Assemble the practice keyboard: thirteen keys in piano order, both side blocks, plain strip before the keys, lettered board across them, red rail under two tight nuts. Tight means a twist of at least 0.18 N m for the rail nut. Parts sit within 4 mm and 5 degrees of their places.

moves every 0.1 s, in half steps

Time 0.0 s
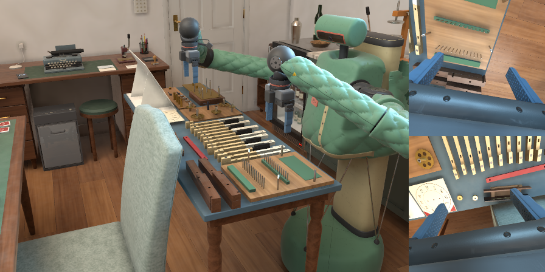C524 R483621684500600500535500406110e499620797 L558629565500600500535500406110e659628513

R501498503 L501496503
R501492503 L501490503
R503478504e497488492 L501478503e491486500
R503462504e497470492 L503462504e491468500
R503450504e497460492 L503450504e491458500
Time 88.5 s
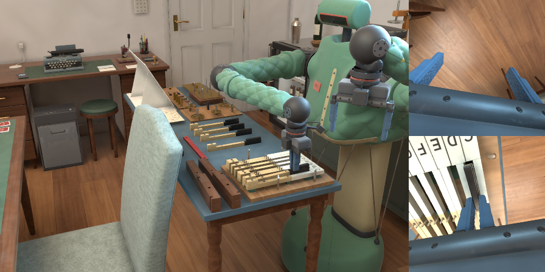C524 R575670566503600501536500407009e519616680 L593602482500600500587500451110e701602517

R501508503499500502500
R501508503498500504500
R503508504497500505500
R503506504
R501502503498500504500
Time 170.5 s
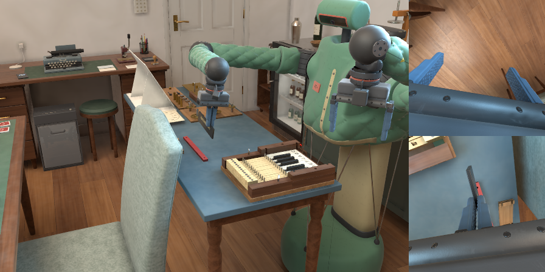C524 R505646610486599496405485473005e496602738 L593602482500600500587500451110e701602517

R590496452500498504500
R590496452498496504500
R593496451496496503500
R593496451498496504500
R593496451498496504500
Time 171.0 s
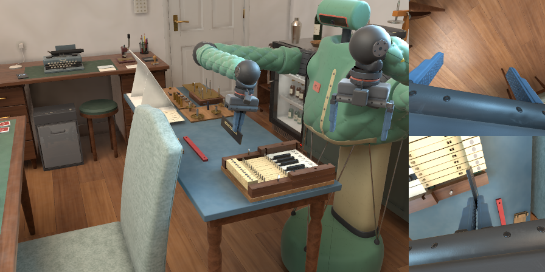C524 R529646596482598495406482470005e501599720 L593602482500600500587500451110e701602517

R593496451497496505500
R593498449497496505500
R593498449498496504500
R590498452498498504500
R590506452497498505500
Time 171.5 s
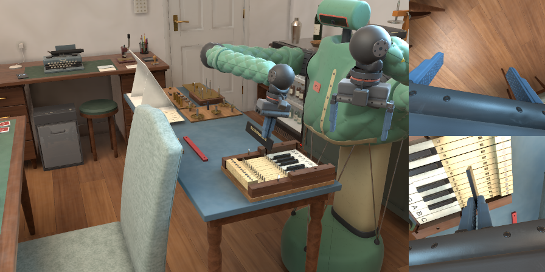C524 R554646581478597493408477468005e510596699 L593602482500600500587500451110e701602517

R585518456497496505500
R573536463
R552548473497498501500
R528544485
R510530498
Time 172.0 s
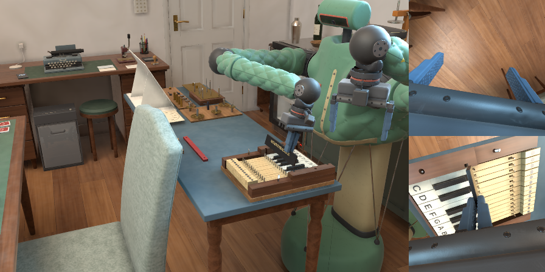C524 R570657571476597491410474466005e518600685 L593602482500600500587500451110e701601517

R503514504500500500500
hold
hold
hold
hold
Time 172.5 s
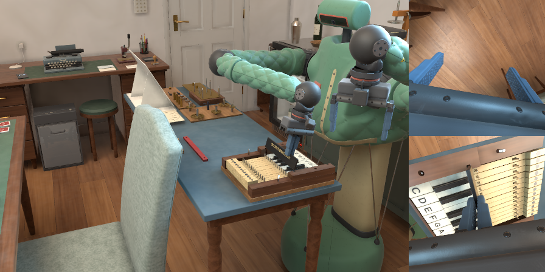C524 R570659571476597491410474466005e518601684 L593602482500600500587500451110e701602517

R501500503
R500504504
R500504504
R501504503
hold
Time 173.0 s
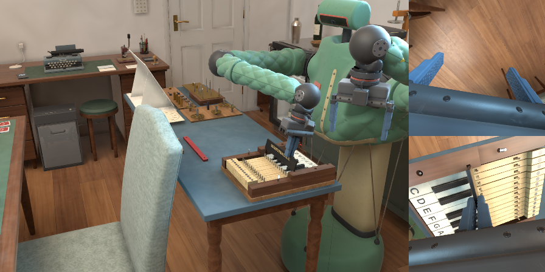C524 R570660571476597491410474466005e518602685 L593602482500600500587500451110e701601517

hold
R503498504
hold
R504500505
R504500505501500498500
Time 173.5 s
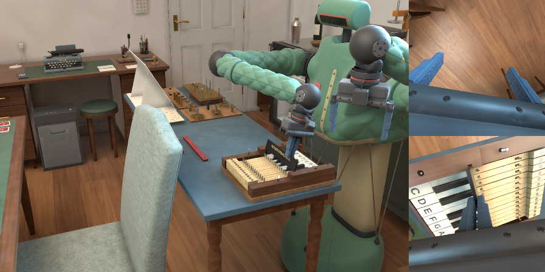C524 R571661571476597491410474466005e518602685 L593602482500600500587500451110e701601517

R501498503504500493500
R497498501505500485500
R496500500507500481500
R496500500507500481500
R496498500507500481500
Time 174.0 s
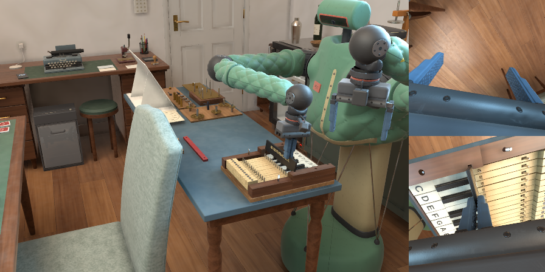C524 R570661571490599497407490465005e517607685 L593602482500600500587500451110e701601517

R496498500507500481500
R497500501506500483500
R499498502503500490500
hold
hold
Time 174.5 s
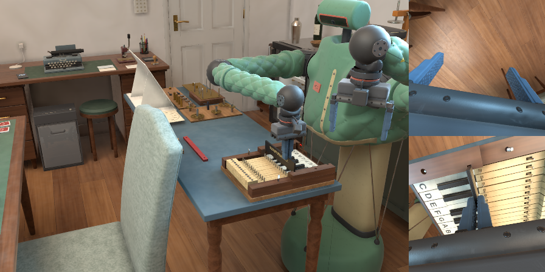C524 R569662571500600500407500464005e516612686 L593602482500600500587500451110e701602517

hold
R501500503
R501504503
R502506501
R502506501
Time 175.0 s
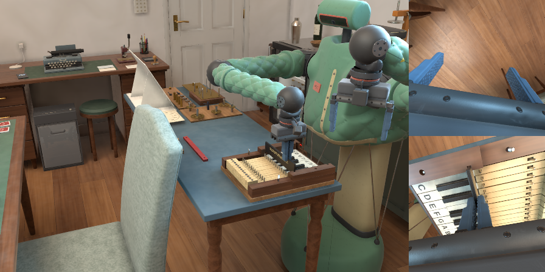C524 R569663570500600500407500464005e516612686 L593602482500600500587500451110e701602517

R503504504
R503504504
R501506503
R501506503
R501502503
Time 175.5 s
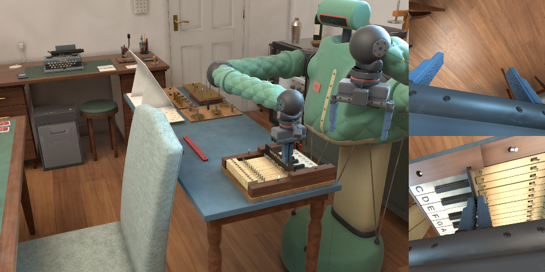C524 R569665571500600500407500464005e516614686 L593602482500600500587500451110e701602517

hold
hold
R501496503500500500515
R501496503500500500507
hold
hold
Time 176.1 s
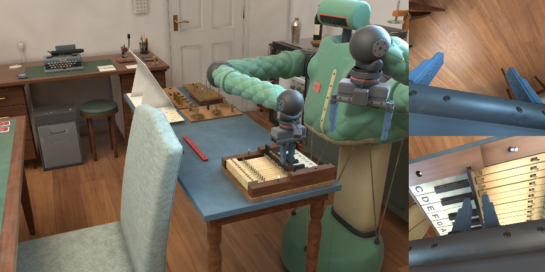C524 R569665571500600500407500464012e516614686 L593602482500600500587500451110e701602517

hold
hold
R501494503
R501484503
R497476505
R486476515
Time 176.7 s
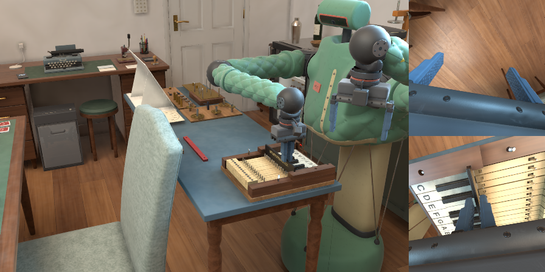C524 R569663571500600500407500464012e516612686 L593602482500600500587500451110e701602517

R468480528
R445486546
R430490558500500500521
R421494563
R417494565
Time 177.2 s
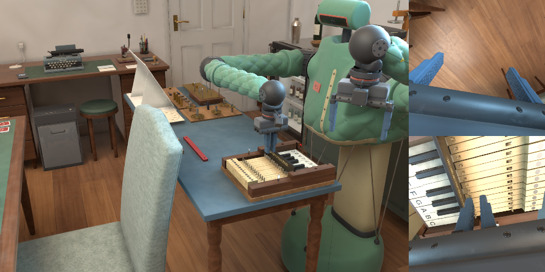C524 R553660583500600500407500464020e507611701 L592602482500600500587500451110e701601517

R419496566
R419496566
R423498564
R417498565
R417498565
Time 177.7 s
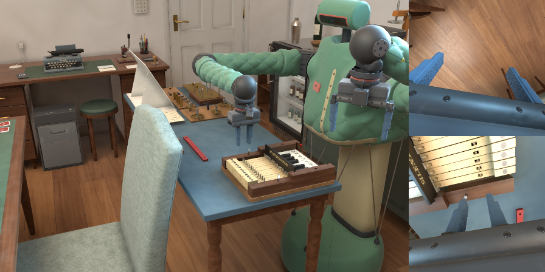C524 R531660600500600500407500464033e498612723 L593602482500600500587500451110e701602517

R416496567
R419496566
R422496566
R420498565
R421504563500498500500
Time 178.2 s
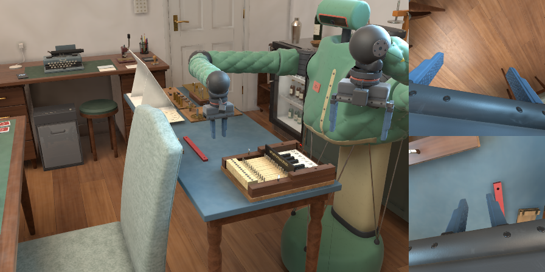C524 R509660618500600500407500464033e494614744 L593602482500600500587500451110e702602517

R418516564
R428532558
R449550543
R467560530
R483550516
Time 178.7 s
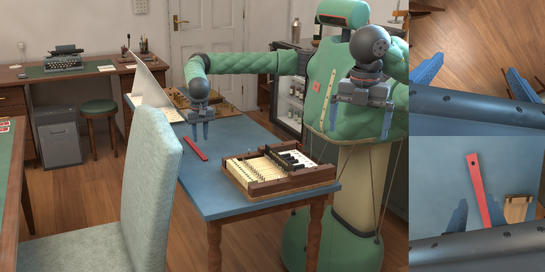C524 R492671631501600500407501463033e493620758 L593602482500600500587500451110e702602517

R495530504
R504512502
hold
R501496503
hold
R501498503
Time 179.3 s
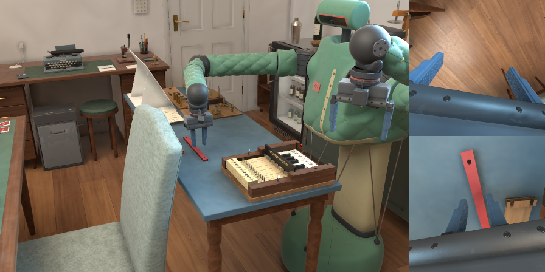C524 R491676632500600500407500463033e493622759 L593602482500600500587500451110e702602517

R501504503
R499510502e500502487
R500518500e500508487 Le487496498
R502522501
R501524503
